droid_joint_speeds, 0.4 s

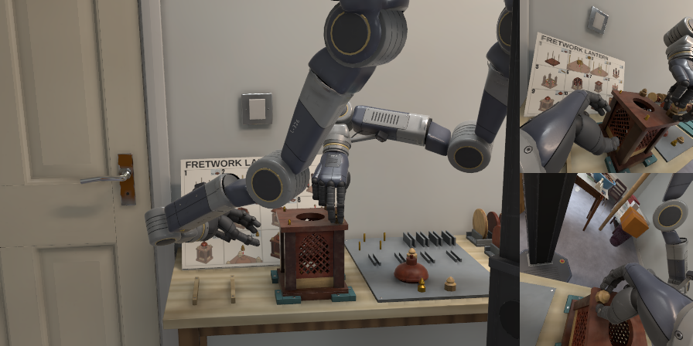R joints 8 36 -46 73 62 -99 -88, 391 10 186, 0 0 -100, -65 76 0, 28, tips 15 25 125, 24 67 125, 7 68 126, -10 40 66, -22 39 59. L joints 22 38 8 24 65 -93 -60, 502 165 144, -35 -80 -49, -84 51 -22, 51, tips 15 -14 125, 24 -80 126, 6 -80 126, -10 -40 66, -21 -39 59. Torso joints 771. Base. Camera -661 887 581, 82 -53 -21, -54 -84 -3

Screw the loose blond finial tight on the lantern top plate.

[0.01, -0.01, 0.00, 0.01, -0.01, 0.00, 0.01, 0.94, 0.000, 0.014, 0.000, -0.002, -0.017, 0.000, 0.000, -0.006, 0.001, 0.000, 0.000, 0.000, 0.000, 0.000, 0.000, 0.00, 0.00, 0.00, 0.00, 0.00, 0.00, 0.00, 0.46, 0.000, 0.000, 0.000, 0.000, 0.000, 0.000, 0.000, 0.000, 0.000, 0.000, 0.000, 0.000, 0.000, 0.000, 0.000, 0.000, 0.000, 0.000, 0.000]
